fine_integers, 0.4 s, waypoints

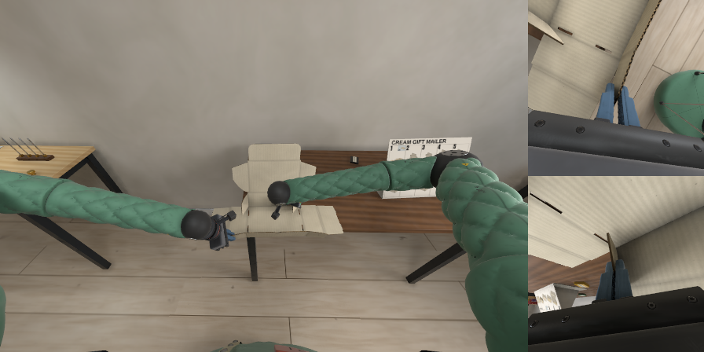R 671 -140 68, 45 -41 -79, 49 85 -16, 2. L 507 130 53, 31 -36 -88, -94 -27 -22, 8. Base. Head 0 41. Camera 147 2 699, 75 0 -67, 0 -100 0
67078,-14013,6759,5900,24610,-4191,204,50749,13000,5311,23237,-18403,7282,793,0,0,0,-2,7209

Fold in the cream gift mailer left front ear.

66482,-15776,6895,2682,25314,-1957,12,50762,13015,5306,23249,-18410,7276,897,3,1,1,3,7210
